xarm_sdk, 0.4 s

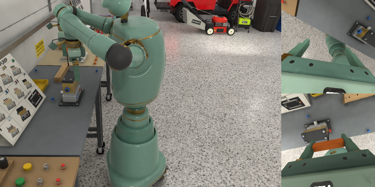R 395 -65 1107, 0 0 -100, -22 -98 0, 79. L 350 271 1122, 0 0 -100, 5 -100 0, 110. Base. Camera 331 1276 1567, -24 -84 -49, -97 25 4
right.set_servo_cartesian([395.0, -64.7, 1106.7, 179.8, -0.2, -12.5])
right.set_gripper_position(612)
left.set_servo_cartesian([349.9, 271.2, 1122.0, 179.9, -0.1, 3.1])
left.set_gripper_position(850)
base.move(0.0, 0.0, 0.0)

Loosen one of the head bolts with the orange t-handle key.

right.set_servo_cartesian([395.1, -41.8, 1102.8, 180.1, -0.3, -12.5])
right.set_gripper_position(537)
left.set_servo_cartesian([349.7, 271.1, 1122.2, 179.9, -0.1, 3.1])
base.move(0.0, 0.2, 0.0)
